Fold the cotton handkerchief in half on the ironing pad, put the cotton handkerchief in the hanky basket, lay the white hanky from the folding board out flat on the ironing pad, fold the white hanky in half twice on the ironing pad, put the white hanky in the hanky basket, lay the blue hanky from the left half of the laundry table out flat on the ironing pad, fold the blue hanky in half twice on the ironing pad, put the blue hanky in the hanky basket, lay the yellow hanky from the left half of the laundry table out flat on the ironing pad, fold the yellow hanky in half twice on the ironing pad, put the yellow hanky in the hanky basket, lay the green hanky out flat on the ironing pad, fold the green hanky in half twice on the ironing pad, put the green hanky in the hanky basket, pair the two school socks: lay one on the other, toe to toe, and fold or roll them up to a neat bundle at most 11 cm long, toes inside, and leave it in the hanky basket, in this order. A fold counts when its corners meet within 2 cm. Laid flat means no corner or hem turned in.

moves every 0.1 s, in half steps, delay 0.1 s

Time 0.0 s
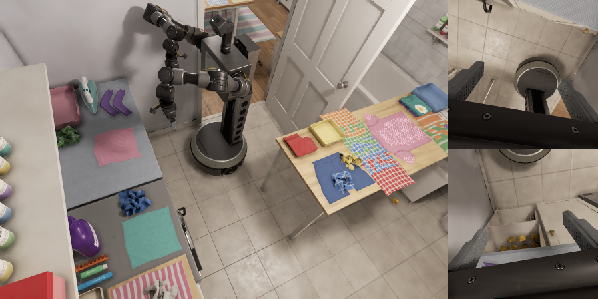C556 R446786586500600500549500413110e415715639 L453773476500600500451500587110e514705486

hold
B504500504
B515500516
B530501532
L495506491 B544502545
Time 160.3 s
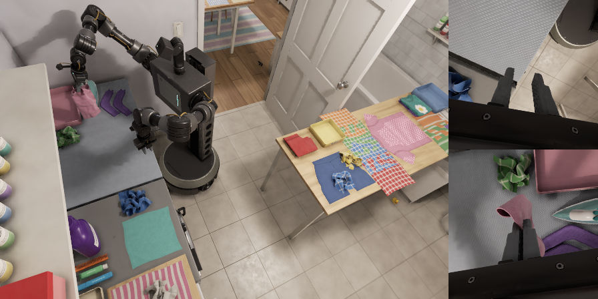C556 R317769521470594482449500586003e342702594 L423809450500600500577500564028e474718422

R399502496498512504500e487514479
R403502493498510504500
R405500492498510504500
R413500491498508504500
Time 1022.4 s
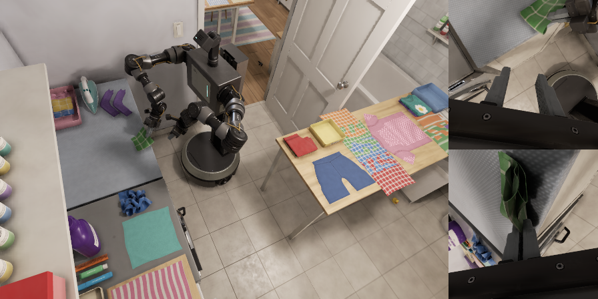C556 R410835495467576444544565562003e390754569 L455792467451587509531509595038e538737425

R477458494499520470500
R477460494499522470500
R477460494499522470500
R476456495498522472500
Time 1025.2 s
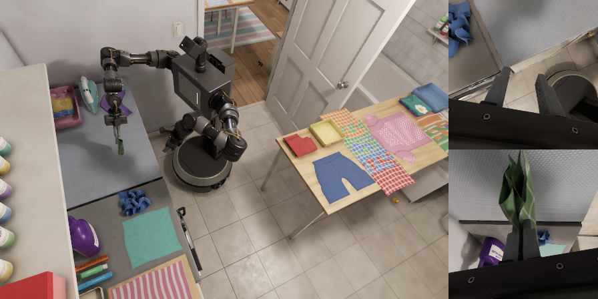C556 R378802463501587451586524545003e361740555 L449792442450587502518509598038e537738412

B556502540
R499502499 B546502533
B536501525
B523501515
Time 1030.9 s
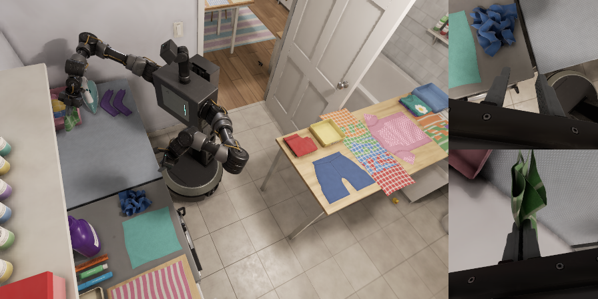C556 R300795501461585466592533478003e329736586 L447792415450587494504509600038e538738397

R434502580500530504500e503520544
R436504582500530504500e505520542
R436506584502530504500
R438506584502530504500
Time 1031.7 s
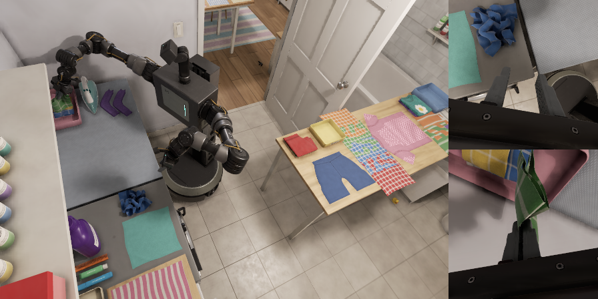C556 R274798535447583485574537443003e331746601 L447792415450587494504509600038e538738397

R440508584502530506500
R440510580502530506500
R440516580502530504500
R443524578500528504500
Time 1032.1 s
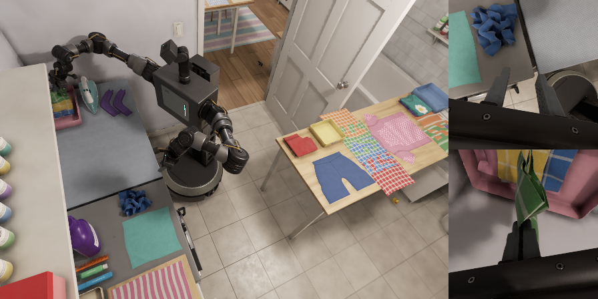C556 R263799550443582496561539431003e331748604 L447792415450587494504509600038e538738397

R445532578500526504500
R449534573500524504500
R456532561500520504500
R467524546500516504500
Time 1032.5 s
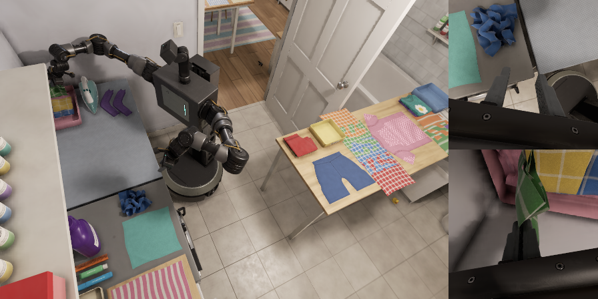C556 R252805566442581507546540421003e332752606 L447792415450587494504509600038e538738397

R478516529500510502500
R489508513500506502500
R498502504
hold
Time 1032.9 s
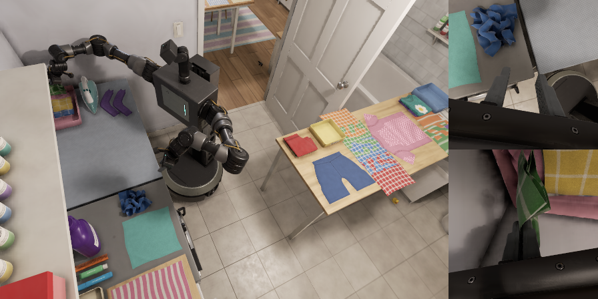C556 R247809573441580511539540417003e331754607 L447792415450587494504509600038e538738397

R500498500
hold
hold
hold
hold
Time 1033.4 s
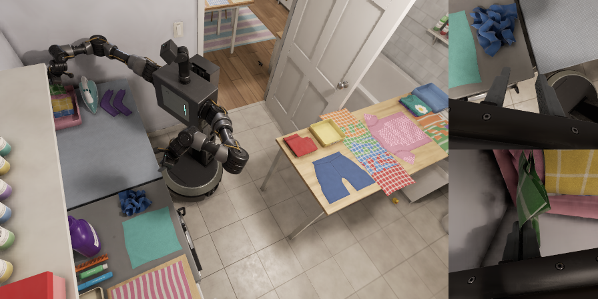C556 R247809573441580512538540417003e331754607 L447792415450587494504509600038e538738397

hold
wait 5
R504504496
R507508490
R509514485502500500500
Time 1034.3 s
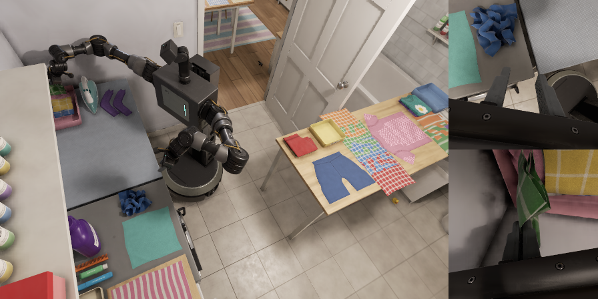C556 R247810573441580512538540417003e331754607 L447792415450587494504509600038e538738397

R511518481502498498500
R511520479504498496500
R512518477504496496500
R512516475506496496500
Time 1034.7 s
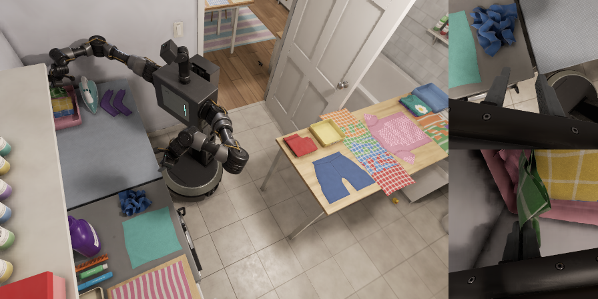C556 R249813570442580513540541418003e331754605 L447792415450587494504509600038e538738397

R512514475506496496500
R512514477508496495500
R512514477508494495500e492484471
R512516477511494493500e492484467
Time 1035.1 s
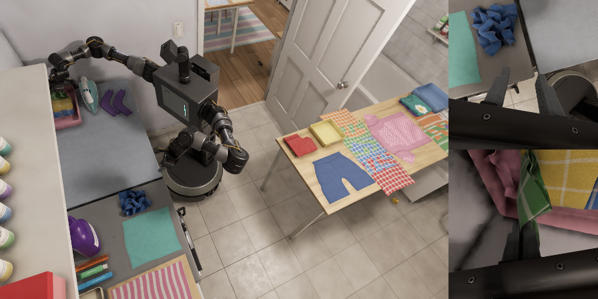C556 R251816564444581515543544421003e329753600 L447792415450587494504509600038e538738397

R512514475510494495500
R512516477510494495500
R511516479509494493500
R511518479509494493500
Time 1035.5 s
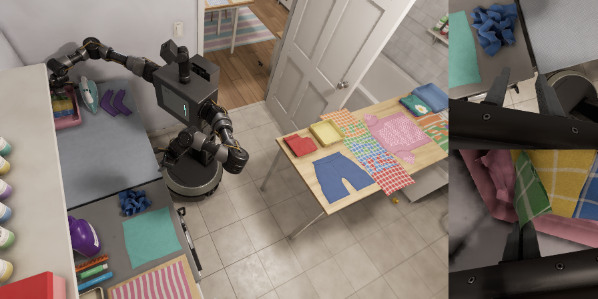C556 R254820559446582518548548427003e327751593 L447792415450587494504509600038e538738397

R511518479510494495500
R511518481510494495500
R509516483508494495500
R507512486506496496500
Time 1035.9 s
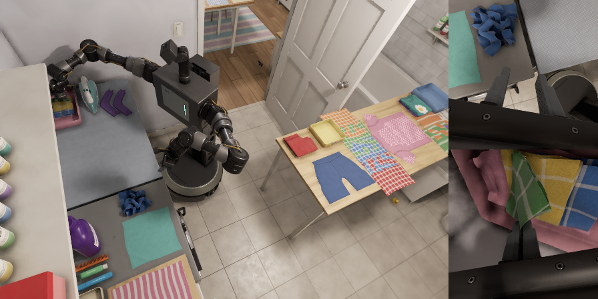C556 R256823555449583522554550432003e325750587 L447792415450587494504509600038e538738397

R503506492504496498500
R502502496502498498500
hold
R500500500
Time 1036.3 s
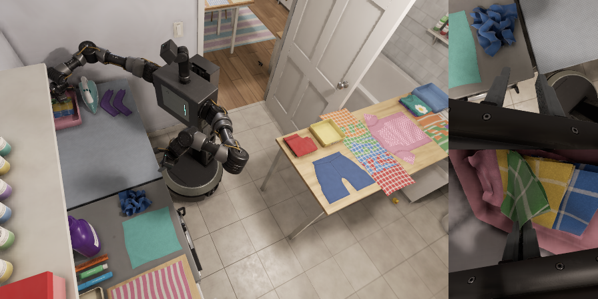C556 R257825553450584523557551436003e325750584 L447792415450587494504509600038e538738397

hold
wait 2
R502502496502498498500
R505506492504496498500
R507512486508496497500
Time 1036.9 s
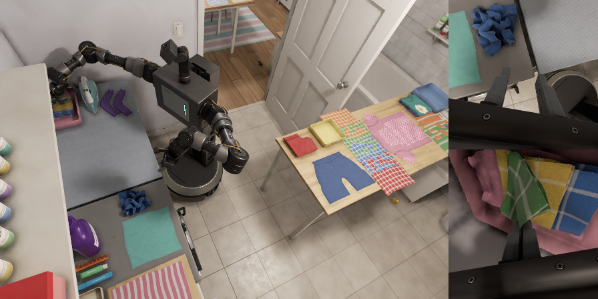C556 R257825553451584523557551436003e325750583 L447792415450587494504509600038e538738397

R509514483510494495500
R509514481511494493500
R509516483511494493500
R507516484510494495500
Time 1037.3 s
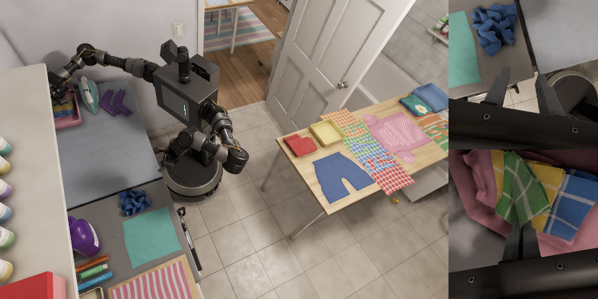C556 R258828550453584527562553442003e324751577 L447792415450587494504509600038e538738397

R507518486510494495500
R507518488508494495500
R505516488506494496500
R503512492504496498500
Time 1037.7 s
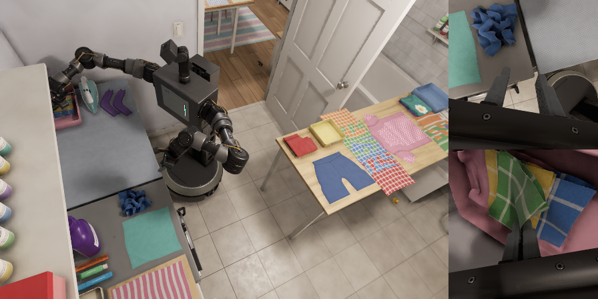C556 R260832547455584531566554448003e323752571 L447792415450587494504509600038e538738397

R502508496502498498500
hold
hold
hold
